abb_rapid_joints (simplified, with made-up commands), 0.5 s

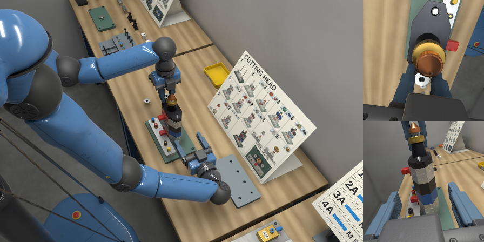R joints 44 15 52 80 -109 -115, 460 -296 144, 38 92 -1, 92 -38 0, 76. L joints -38 37 69 0 -105 -75, 524 -133 204, 0 0 -100, -92 39 0, 28. Torso joints 832. Base. Camera -49 -723 1105, 46 41 -79, 67 -74 0
T_ROB_R: MoveAbsJ [44.1,15.3,51.7,80.5,-109.4,-114.6], v10, fine, tool0;
T_ROB_R: g_MoveTo 76.5;
T_ROB_L: MoveAbsJ [-38.0,37.0,68.5,-0.1,-105.4,-74.7], v10, fine, tool0;
T_ROB_L: g_MoveTo 27.7;
Set_torso [832.0];
Set_base [0.0,0.0,0.0];

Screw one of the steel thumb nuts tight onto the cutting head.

T_ROB_R: MoveAbsJ [44.2,15.3,51.8,80.5,-109.6,-114.6], v10, fine, tool0;
T_ROB_L: MoveAbsJ [-37.7,37.0,68.5,0.0,-105.5,-75.1], v20, fine, tool0;
T_ROB_L: g_MoveTo 27.6;
Set_base [-0.3,0.2,0.0];
